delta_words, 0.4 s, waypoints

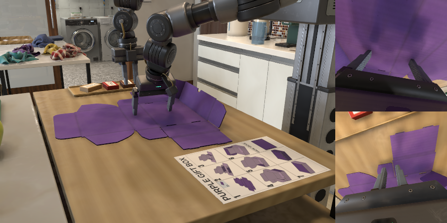R -133 283 1130, 5 100 -3, 92 -3 39, 25. L -48 334 969, -13 92 36, -94 0 -34, 105. Base. Camera 351, 0 33 94, 100 0 0

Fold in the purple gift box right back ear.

R left 30 down 49 away 4 tipaway 3 ccw 3 tipright 1 L right 4 down 13 near 1 tipright 1 B500500500
